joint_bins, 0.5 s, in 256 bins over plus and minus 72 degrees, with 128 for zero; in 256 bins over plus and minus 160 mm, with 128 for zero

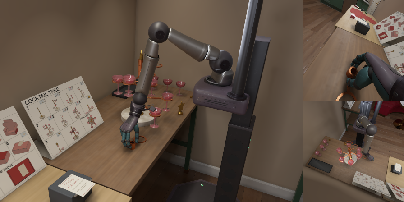R joints -32 68 -4 100 103 38 -142, 381 315 28, -19 5 -98, 22 98 0, 42, tips 16 17 124, 24 74 126, 6 75 125, -10 40 66, -21 39 60. Torso joints 782. Base. Camera -151 1326 775, 37 -84 -41, -90 -42 6

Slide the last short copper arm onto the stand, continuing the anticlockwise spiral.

128 128 128 128 128 128 128 70 127 133 128 128 121 128 128 124 128 128 128 128 128 128 128 128 128 128 128
